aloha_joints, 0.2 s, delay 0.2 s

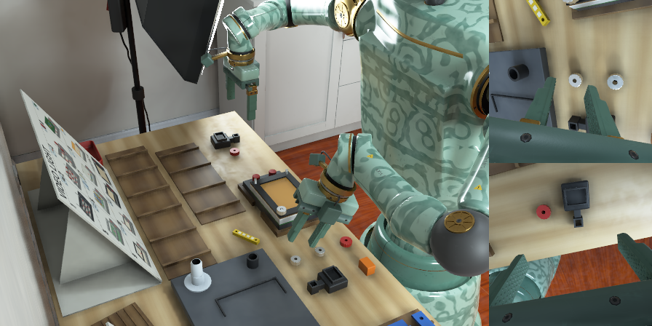R joints 8 73 3 136 121 -126 -94, 347 -366 118, 1 0 -100, 2 -100 0, 110. L joints 85 36 -99 133 73 -99 22, 417 90 63, 39 -13 -91, -86 29 -41, 37. Torso joints 241. Base. Camera 869 811 825, -34 -75 -57, -91 42 -1
[1.484, 0.636, -1.724, 2.318, 1.276, -1.720, 0.389, 0.33, 0.147, 1.269, 0.049, 2.368, 2.112, -2.200, -1.634, 1.00, 0.241, 0.000, 0.000, 0.000]

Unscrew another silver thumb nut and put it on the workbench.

[1.601, 0.687, -1.649, 2.224, 1.626, -1.462, -0.684, 0.35, 0.147, 1.269, 0.048, 2.369, 2.112, -2.200, -1.633, 1.00, 0.241, 0.000, 0.000, 0.000]
